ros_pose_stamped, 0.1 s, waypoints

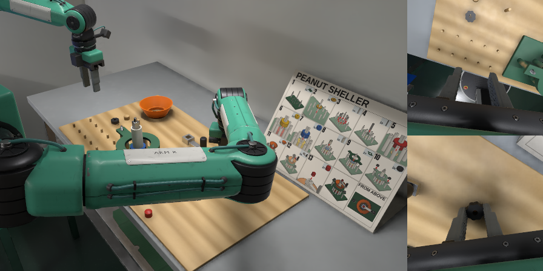R 678 -220 30, 0 0 -100, 47 -88 0, 27. L 515 211 201, 0 0 -100, 0 -100 0, 44. Camera -71 -777 723, 63 55 -54, 66 -75 1
right_pose: {position: {x: 0.6779, y: -0.2196, z: 0.0298}, orientation: {x: -0.970, y: -0.243, z: -0.002, w: 0.002}}
right_gripper: {position: 0.0271}
left_pose: {position: {x: 0.5153, y: 0.2105, z: 0.2013}, orientation: {x: 1.000, y: -0.002, z: 0.000, w: 0.001}}
left_gripper: {position: 0.0439}

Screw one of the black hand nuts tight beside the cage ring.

right_pose: {position: {x: 0.6779, y: -0.2196, z: 0.0498}, orientation: {x: -0.970, y: -0.243, z: -0.002, w: 0.002}}
right_gripper: {position: 0.0223}
left_pose: {position: {x: 0.5149, y: 0.2104, z: 0.2009}, orientation: {x: 1.000, y: -0.002, z: 0.000, w: 0.000}}
